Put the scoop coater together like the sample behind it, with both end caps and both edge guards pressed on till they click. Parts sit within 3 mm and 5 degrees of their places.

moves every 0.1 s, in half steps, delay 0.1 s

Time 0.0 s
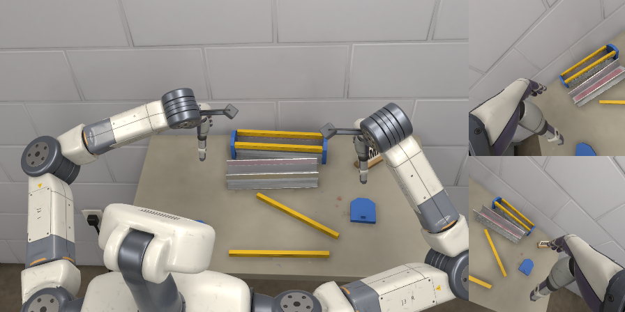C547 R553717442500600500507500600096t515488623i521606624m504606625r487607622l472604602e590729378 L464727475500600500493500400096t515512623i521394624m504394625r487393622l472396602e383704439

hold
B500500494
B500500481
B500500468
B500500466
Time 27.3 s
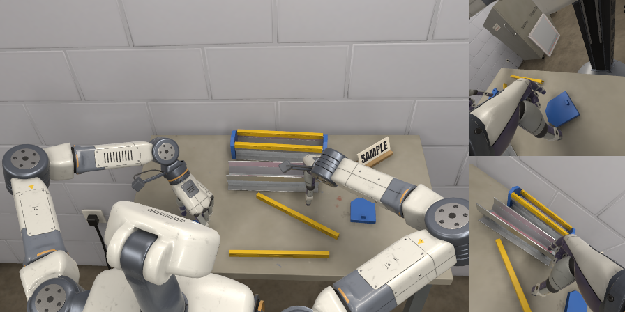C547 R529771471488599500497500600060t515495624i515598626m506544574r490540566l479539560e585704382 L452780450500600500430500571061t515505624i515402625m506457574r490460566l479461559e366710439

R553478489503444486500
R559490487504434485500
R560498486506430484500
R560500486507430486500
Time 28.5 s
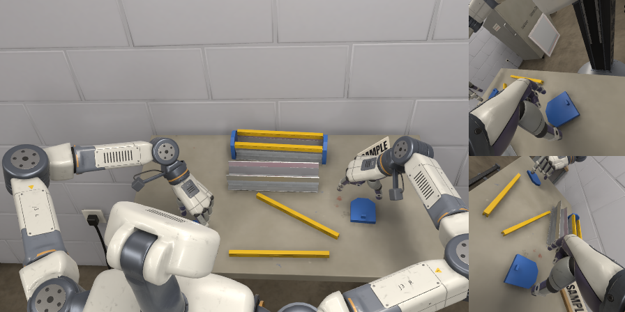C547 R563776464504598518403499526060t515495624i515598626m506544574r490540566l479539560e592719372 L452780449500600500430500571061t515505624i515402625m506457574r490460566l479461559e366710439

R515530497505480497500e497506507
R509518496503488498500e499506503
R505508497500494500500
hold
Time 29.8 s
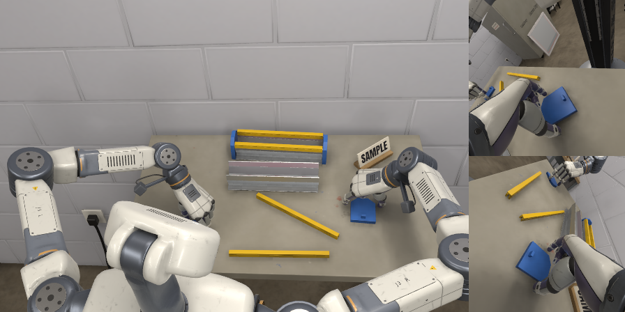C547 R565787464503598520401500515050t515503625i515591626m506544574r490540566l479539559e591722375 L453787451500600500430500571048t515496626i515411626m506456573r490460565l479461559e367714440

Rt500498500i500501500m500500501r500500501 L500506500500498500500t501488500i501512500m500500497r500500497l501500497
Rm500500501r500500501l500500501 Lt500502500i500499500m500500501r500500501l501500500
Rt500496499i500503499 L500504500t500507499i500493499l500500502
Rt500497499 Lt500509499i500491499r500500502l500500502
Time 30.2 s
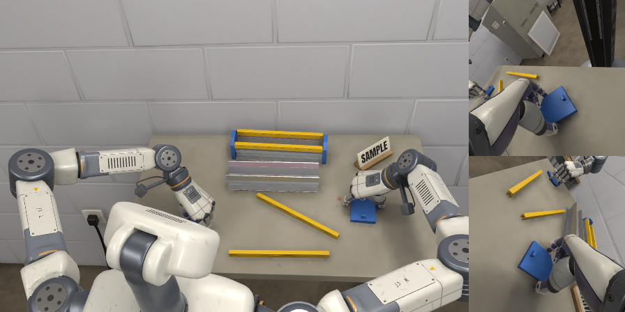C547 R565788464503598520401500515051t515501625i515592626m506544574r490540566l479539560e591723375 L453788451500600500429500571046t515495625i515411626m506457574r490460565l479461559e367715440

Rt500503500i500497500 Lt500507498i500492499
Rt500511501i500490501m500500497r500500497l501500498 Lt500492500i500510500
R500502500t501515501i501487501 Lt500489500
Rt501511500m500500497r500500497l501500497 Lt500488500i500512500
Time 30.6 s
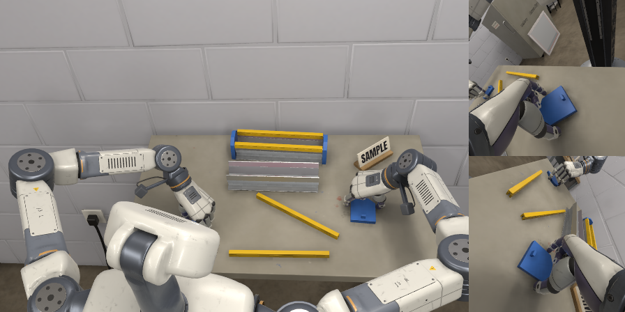C547 R565788464503598520401500515042t515507625i515586626m506544572r490540564l479539558e591723375 L453788450500600500429500571045t515495625i515413625m506456574r490460566l479461559e367715440

Ri501494500m500500497r500500497 Lt500496500i500502500m500500499
Rm500500497r500500497l501500497 Lt501493500i501506500m500500497r500500498l500500498
Rt500507500i500493500m500500497r500500497 Li501507500r500500497
Rm500500497r500500497l500500498 Lt501491500i501509500m500500497l501500497
Ri500494500m500500497l500500498 Lt500492500i500508500m500500497r500500497
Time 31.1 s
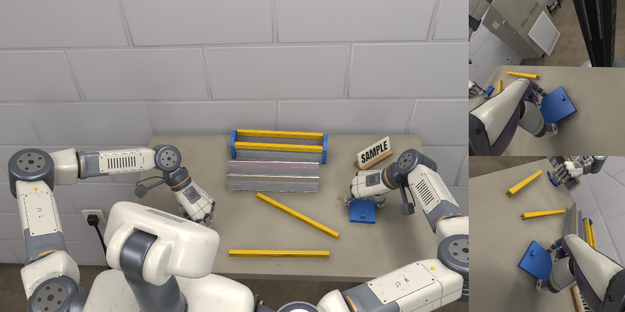C547 R565788464503598521401500515041t515508625i515585626m506544568r490540560l479539555e591723375 L453788450500600500429500571041t515492624i515414625m506456572r490460564l479461558e367715440

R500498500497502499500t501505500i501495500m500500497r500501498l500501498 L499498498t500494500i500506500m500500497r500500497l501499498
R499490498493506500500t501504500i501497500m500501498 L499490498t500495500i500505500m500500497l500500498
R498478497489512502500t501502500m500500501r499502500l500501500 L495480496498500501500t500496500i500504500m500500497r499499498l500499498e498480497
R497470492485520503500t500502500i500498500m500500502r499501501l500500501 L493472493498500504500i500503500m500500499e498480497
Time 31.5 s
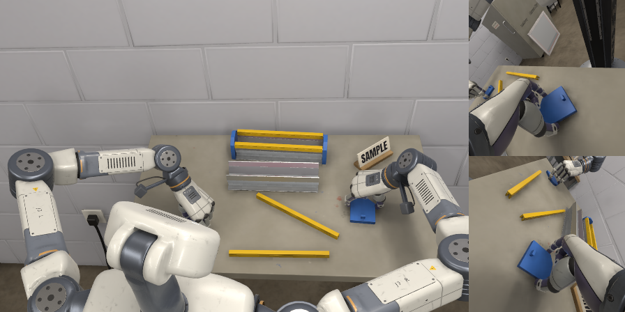C547 R565787463503598517402500518042t515508625i515586626m506544565r490541558l479540553e591722375 L452787450500600500429500571041t515492624i515415625m506456568r491460561l479460555e367713440

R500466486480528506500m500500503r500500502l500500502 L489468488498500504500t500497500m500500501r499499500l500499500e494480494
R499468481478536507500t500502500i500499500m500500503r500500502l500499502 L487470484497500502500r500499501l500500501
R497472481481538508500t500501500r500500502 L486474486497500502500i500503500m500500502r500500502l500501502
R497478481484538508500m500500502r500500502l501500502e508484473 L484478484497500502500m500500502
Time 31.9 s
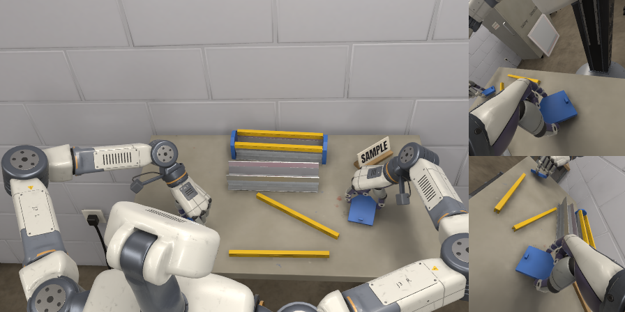C547 R565780460501600503408500539042t515508625i515586626m506544568r490541560l478540555e592719372 L450781448498600498429500571042t515492624i515414625m506456568r490459561l479459555e364710438

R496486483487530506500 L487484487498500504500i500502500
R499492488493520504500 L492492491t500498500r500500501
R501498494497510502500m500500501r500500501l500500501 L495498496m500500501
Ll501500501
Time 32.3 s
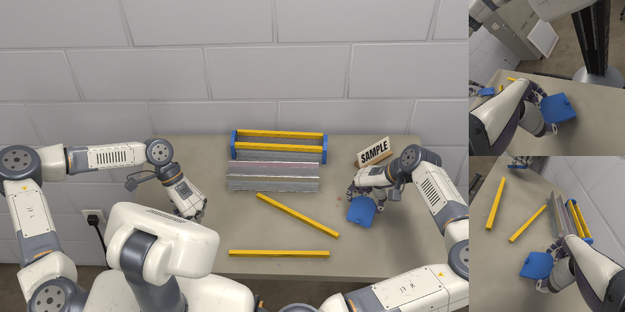C547 R564778456497600496417500555043t515507625i515586626m506544570r490541562l479540556e593717368 L447778445496600497429500571042t515492624i515414625m506456570r490459562l478460556e362709437

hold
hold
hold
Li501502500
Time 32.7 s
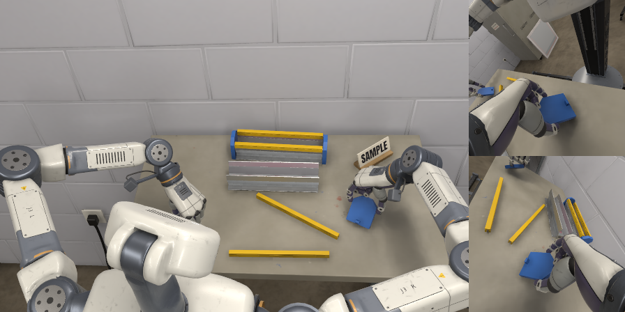C547 R564778456497600496417500556043t515507625i515586626m506544570r490541563l479540557e593717368 L447778445496600497429500571042t515492624i515414625m506456571r490459563l479460557e362709437

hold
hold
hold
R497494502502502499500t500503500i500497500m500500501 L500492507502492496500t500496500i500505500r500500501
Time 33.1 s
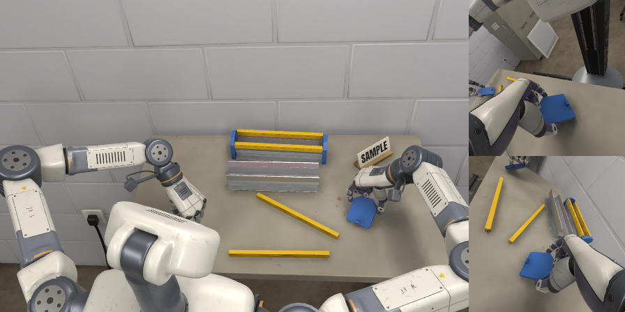C547 R564778456497600496417500556043t515507625i515586626m506544570r490541563l479540557e593717368 L447778445496600497429500571042t515492624i515414625m506456571r490459563l479460557e362709437

R495490503505506497500t500509500i500491500m500499500 L502486518507480493500t501490500i500510500r500500499
R494482509510512493500t500515499i501485499m500500497r500500497l500500498 L502480532514464488500t501484499i501516499m500500497r500499498l500500498e466482477
R492478513513518491500t500517499i501483499 L503478541520450487500t501481498i501518499r500500497
R491484518516524487500t501517498m500500497l501501498 L503484548524442486500i501518499m500500497r500500497l500500498
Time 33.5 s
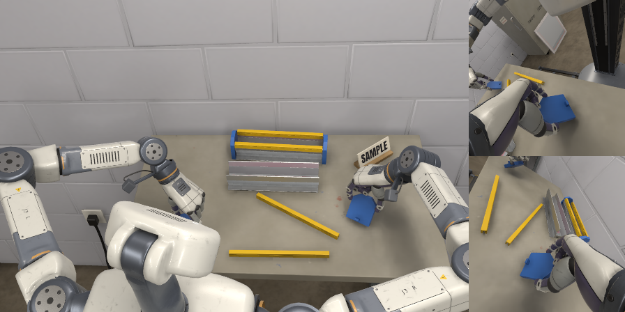C547 R564775458500600500421500561040t515509625i515585626m506544569r490541561l478540556e594716365 L448775450502600503417500556040t515491625i515415625m506456569r490459562l479460556e356706433

R488492522518528483500t501518498i501483498m500500497r500501497l501501498 L506494549527438489500m500500497r500500497l501499498
R486496526518528483500m500500497l501501498 L508500548528442491500i501519498m500500497l501499498e493446478
R484498527518526483500m500500497r500501497l500500498 L508500545527446494500m500500497r500499497l500499498
R487500523516522484500 L508500538524452496500e539416491
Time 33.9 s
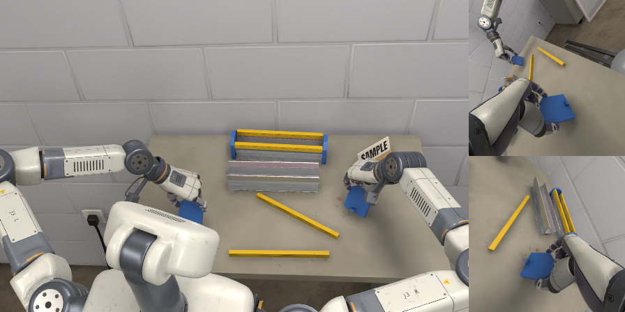C547 R561773464514598512436500577040t515509624i515585625m506544565r490542558l479541553e594714364 L449774462502597525401499512040t515491624i514415625m506456565r490459558l479459553e354696429

R489502517513518487500m500501498r499501498l500500498 L508500531519460499500m500499498l500499498e541436497
R493502514509516489500 L508502526517466501500e525478505
R491500516508516487500 L506502527517468501500r499499499l500499499e504524514
R488502518509520484500 L508502538521458503500e508546526
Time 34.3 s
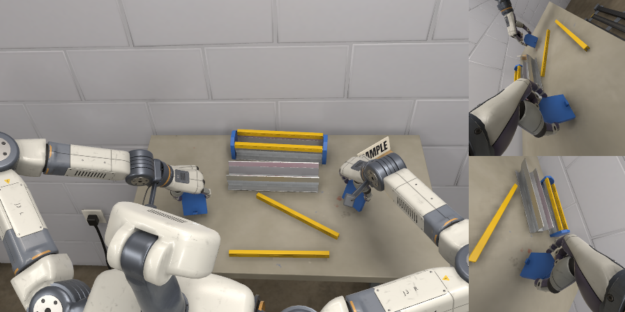C547 R560774467523596517444499583040t515509624i515585625m506545563r490543556l478541551e593712366 L451774468495593536401499489040t515491624i514416625m506455563r490458557l479458551e359690429

R484504523511524481500 L510502551526444507500e533548538
R485504524511524481500 L517500558528438510500
R487504523511522483500 L519500562528436513500
R489502519509520484500e483488540 L517502558527438516500
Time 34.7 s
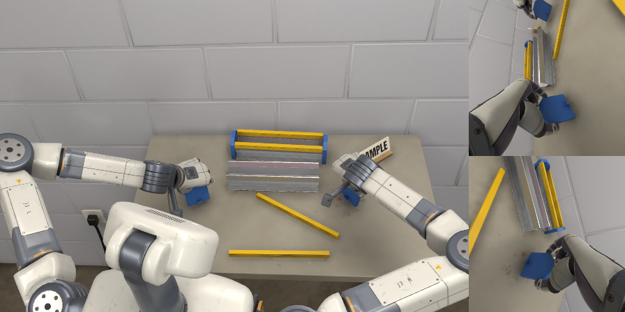C547 R557774472538590519458499591040t515509624i515585625m506545563r490543556l478541551e591711373 L452774479475585545412499452040t515491624i514416625m506455563r490458556l478458551e371697438

R489500517509518484500e482490541 L515504555525442519500
R491502516507516486500 L513506549521448520500
R493508514504514488500 L513508542515454519500
R494512513502512489500 L511510534510462515500
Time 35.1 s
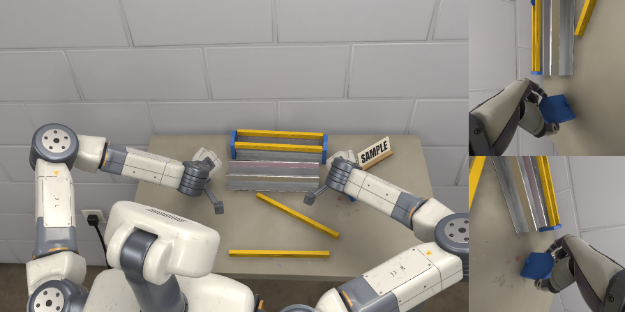C547 R556774475550585518470497595040t515509624i515585625m506545563r490543556l478541551e587710381 L454775490447574542438500422040t515491624i514416625m506455563r490458556l478458551e393700444

R495512511502508492500 L508512526509470513500
R494510506501506494500 L505512518507480510500e543530507
L503510512504488507500e523530506
R497502499 L503506508e508522504
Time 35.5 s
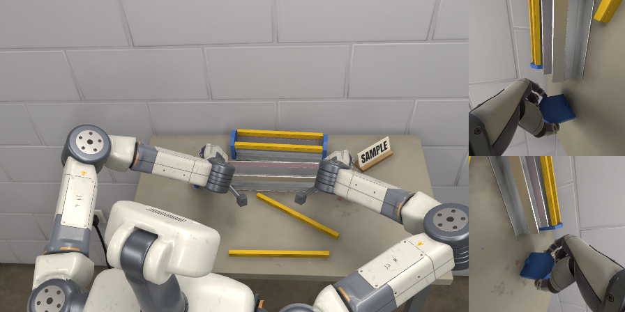C547 R555777477555582516475498597040t514509624i515584625m506545563r490543556l478541551e585710385 L455777495434567535454501411040t515491624i514416625m506455563r490458556l478458551e402705446

L502502503501498502500
hold
hold
Rt502511500i501490500 Lt500489500i501511500
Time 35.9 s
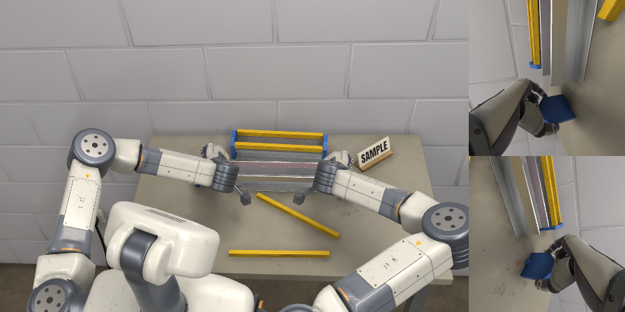C547 R555777477555582516475498597040t514509624i515585625m506545563r490543556l478541551e585710385 L455777495433566534455501411040t515491624i514416625m506455563r490458556l478458551e403707446

Rt500502500i500498500 Lt500498500i500502500
Rt500498500i500502500 Lt500502500i500498500
Rt500496500i500504500 Lt500504500i500496500
Rt500492500i500507500m500500502r500499501l500499501 Lt500507500i500493500m500500502r500501501l500501501
Rt501487500i500512500m500499505r500498504l501498503 Lt500513500i500487500m500501506r501503503l500500503
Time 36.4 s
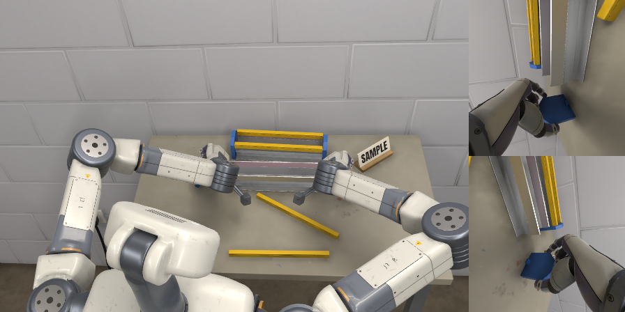C547 R555777477555582516475498597045t514506624i515588625m506545563r490543556l478541551e585711385 L455777495433566534455501411045t515494624i514412625m506455563r490458556l478458551e403707446

Rt501490500i500509500m500500506r500499503l500499505 Lt501510500i501490500m500500506r500502506l500501504
Rt501495500m500500506r500499507 Li501495500m500500506l501502506
R503498501499500503500m500500506l500500502 L498498501498500497500m500500505r500500503
R506494501498500508500m500499505l501500502 L494494502492500488500t500499500i500501500m500501504r500500502l500500502
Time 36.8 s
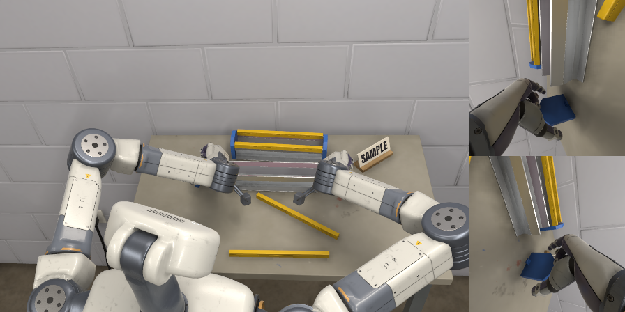C547 R555777477555582516475498597061t515495625i515598625m506544570r490541562l478540556e585711385 L455777495433566534455501411062t515505624i515401625m506456570r490460562l478460557e402706446

R512490504496500519500r500500502 L489486505486500476500m500501503r500500502l500500502
R518484505491500537500r500500502l500500502 L479480509480500458500r500500502
R528484506487500549500l500500502 L471480514472500444500m500500501r500500502l501501502
R534494508484498556500 L465490516468498437500r500500502e379516480
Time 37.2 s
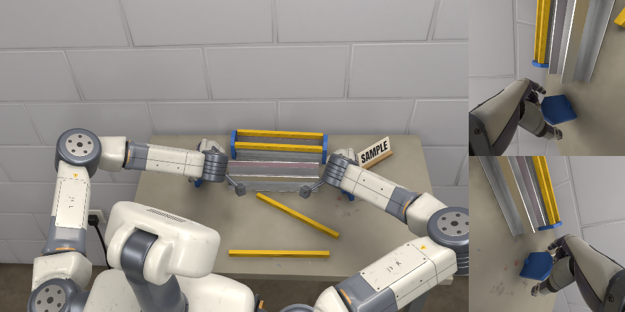C547 R557775478539592511476498597061t515495625i515598625m506543574r490540565l478539558e588711379 L453775496449582525455500411060t515504624i515402625m506457574r490460564l478460559e386707445

R535508510482498560500 L465504516467498436500e384528474
R531522511481498561500l501500501 L471512517468498435500e397542472
R519532507482498560500 L477522516468498435500e411552471
R501536502486498555500 L490534507471500438500
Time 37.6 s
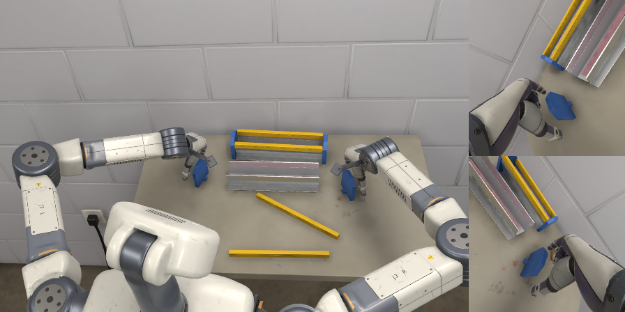C547 R563778479498600499475500597061t515495625i515598625m506543574r490540566l479539559e589716378 L448776499492600504456500410060t515504624i515402625m506457574r490460566l479461560e365714439

R489536498489498545500 L503540501475500445500
R484536498492500534500 L511542495480500456500
R486534497494500521500 L514538493486500471500
R488524496 L513526494493500486500
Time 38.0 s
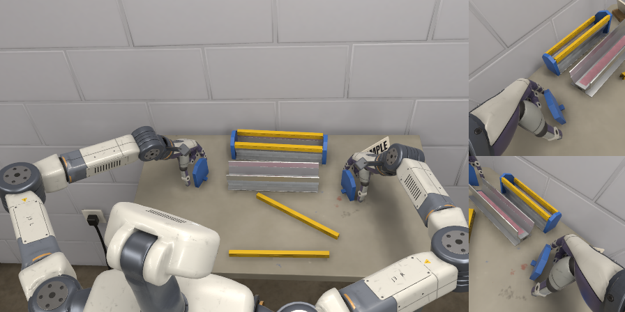C547 R560785479469595492474500597061t515495625i515598625m506543574r490540566l479539560e588724380 L450784498527595487456500410060t515504624i515402625m506457574r490460566l479461560e358725436

R492512496499500503500 L509514496
L505506497
hold
hold
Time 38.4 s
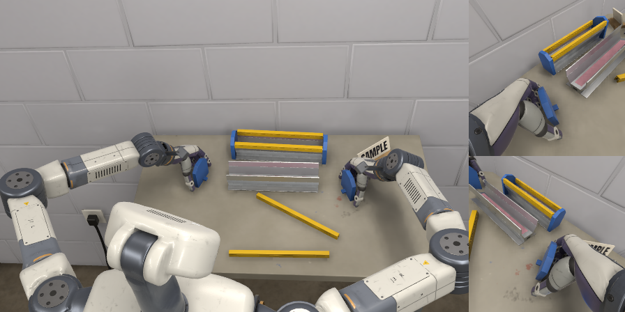C547 R558787478467594491474500597061t515495625i515598625m506543574r490540566l479539560e589725380 L452787497530594485456500410060t515504624i515402625m506457574r490460566l479461560e359727436

hold
R500498500t500509500i500491500 L499500496500498500500t500491500i500509500
R499496498t500511500i500488500 L500500493t500488500i500512500
Rt500510500i500489500 L498500494t500489500i500511500
R498498501500502500500t500510500i500489500 L499500498t500489500i500511500
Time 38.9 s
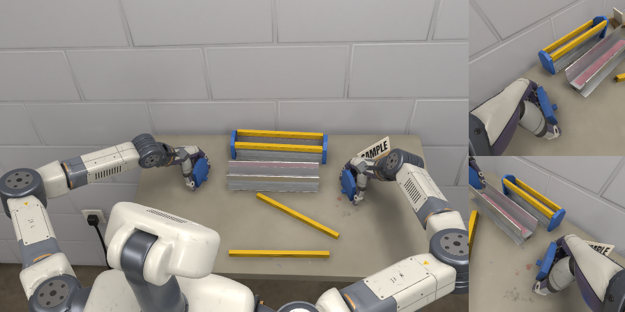C547 R558787478467594491474500597047t515504625i515588626m506543574r490540566l479539560e589725380 L452787496531594485457500410046t515495625i515412626m506457574r490460566l479461560e358727436

R492496506500508500500t500509500i500496500 L507496500500494500500t500497500i500503500
R482490509500516500500t500499500i500501500e501482502 L518490498500484500500t500490500i501510500m500500498r500499498l500500498
R469490518500528500500t500506500i501493500m500500499r500500499l500500499e496468508 L532492491500472500500t501482499i502518499m500500497r500500497
R460492527500538500500t501514499i502482499m500500497r500500497l500500497e491460516 L543496486500464500500t501479498i502521498m500500497l501500497
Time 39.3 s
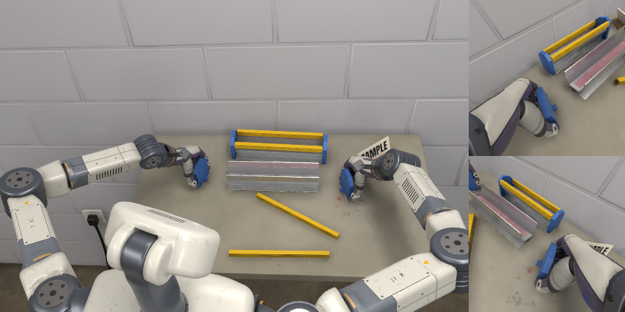C547 R556786479466594494482500598043t515507625i515586626m506543574r490540566l479539560e588721380 L454785496532594488464500407041t515492625i515415626m506457573r490460565l479461559e360725437

R457496529500540500500t501521498i502477497e487462523 L546504486500462500500t501478497i501522497m500500497r500500497l501499497
R461498528500534500500m500500497r500500497 L545504492500466500500t501478497m500500497r500500497
R471506517500522500500t501523497i501478497m500500497r500500497l501501498 L533508495500478500500m500500497r500500497l501500498
R479508509m500500497l501501498 L522506497500490500500m500500497r500500497l500500498
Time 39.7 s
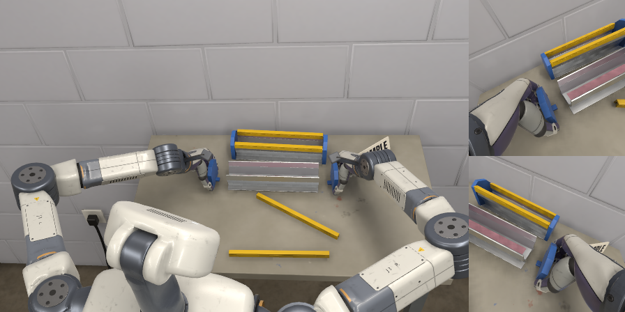C547 R547785485466594502507500600040t515508625i515583625m506543571r490540563l479539557e585714385 L464786494534594496488500401040t515491624i514416626m506457569r490460561l479460556e368727441

R485506503500504500500i502479497m500500497r500500497l501501498 L513504498
R489502502m500500497r500500497l500500498 L509500499m500500497r500499497l500500498
L504500499
Rm500500497r500501497l500500498 Lm500500497l500499498
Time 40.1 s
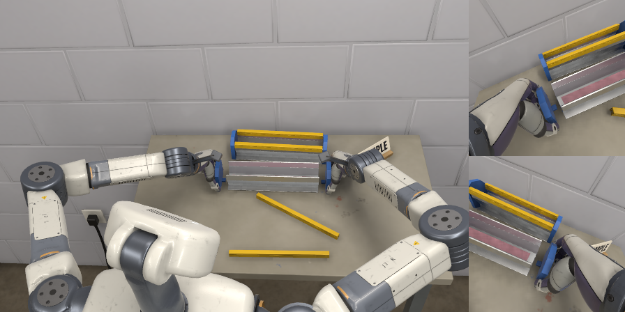C547 R544786486466594503510500599040t515508624i515583625m506544567r490540560l479540554e585714387 L466787493534594497490500400040t515491624i514416625m506457566r490460558l479460553e370728442

R500500500
Lm500499498r500499499
Rm500501498r500501499l500501499
R499500498 L503502501m500499499r499499499l500499499
R496502498 L506502501
R492502498r500501499l500501499 L511502502
